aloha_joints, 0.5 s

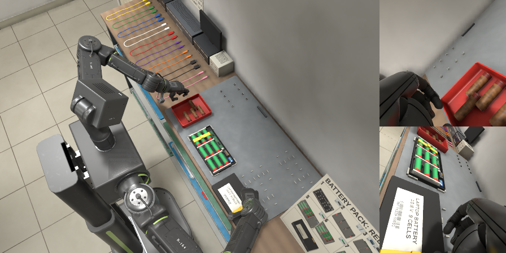R joints 91 82 -115 113 110 -37 -48, 419 -292 76, 2 3 -100, 48 88 3, 15, tips 14 20 90, 14 59 91, 5 36 63, -8 34 55, -18 33 50. L joints 100 81 -125 136 29 -51 74, 430 271 102, 10 -1 -99, -99 10 -10, 13, tips 14 -21 90, 14 -57 92, 5 -36 62, -9 -34 55, -18 -32 50. Torso joints 711. Base. Camera 103 -617 1370, 19 49 -85, 88 -47 -7
[1.748, 1.414, -2.180, 2.371, 0.507, -0.887, 1.288, 0.16, 0.014, -0.021, 0.090, 0.014, -0.057, 0.092, 0.005, -0.036, 0.062, -0.009, -0.034, 0.055, -0.018, -0.032, 0.050, 1.592, 1.437, -1.999, 1.980, 1.922, -0.644, -0.829, 0.19, 0.014, 0.020, 0.090, 0.014, 0.059, 0.091, 0.005, 0.036, 0.063, -0.008, 0.034, 0.055, -0.018, 0.033, 0.050, 0.711, 0.000, 0.000, 0.000]

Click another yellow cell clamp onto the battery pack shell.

[1.748, 1.415, -2.180, 2.372, 0.507, -0.887, 1.288, 0.15, 0.014, -0.022, 0.090, 0.014, -0.057, 0.092, 0.005, -0.036, 0.062, -0.009, -0.034, 0.055, -0.018, -0.032, 0.050, 1.527, 1.349, -1.919, 1.813, 2.206, -0.977, -1.452, 0.19, 0.014, 0.020, 0.090, 0.014, 0.059, 0.091, 0.005, 0.036, 0.063, -0.008, 0.034, 0.056, -0.018, 0.033, 0.049, 0.711, 0.000, 0.000, 0.000]
